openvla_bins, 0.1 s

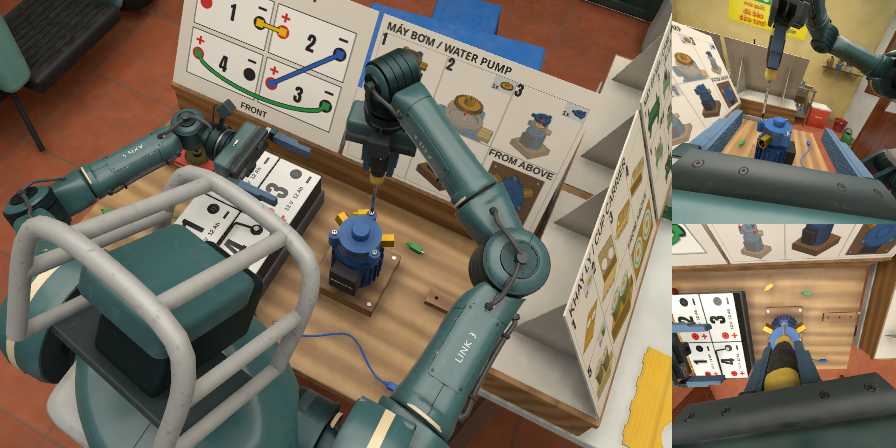R 71 -97 1054, -3 51 86, 96 26 -12, 29. L -85 -87 1130, 88 42 -22, -47 74 -48, 110. Base. Camera 1163, 3 -52 -85

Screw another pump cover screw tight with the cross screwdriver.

128 128 128 128 128 127 0 128 128 128 128 128 128 254 128 128 128
